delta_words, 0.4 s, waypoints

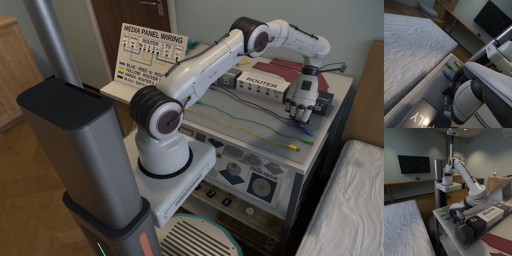R 399 792 930, 1 100 0, -46 0 -89, 8, tips 24 46 154, 25 87 157, 9 62 101, -14 58 89, -30 55 81. Base. Camera 797, -5 65 76, 100 8 0

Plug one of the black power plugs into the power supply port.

R left 1 down 2 near 1 ccw 1t500500500i500500500m499500504r500499504l500500503 B500500499
